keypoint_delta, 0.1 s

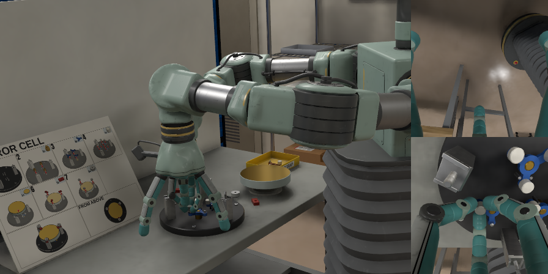R -78 591 1437, 0 100 0, 94 0 33, 9, tips 0 -12 146, 12 7 147, -11 6 146. L -65 434 1008, 0 100 0, -2 0 100, 142, tips 0 82 147, 71 -41 147, -71 -41 147. Base. Camera 647, -2 27 96, 100 6 0

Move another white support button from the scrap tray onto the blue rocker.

R500503501509501503491501496t500504499i494496497m505497498 L500500500500500500500500500 B500500500
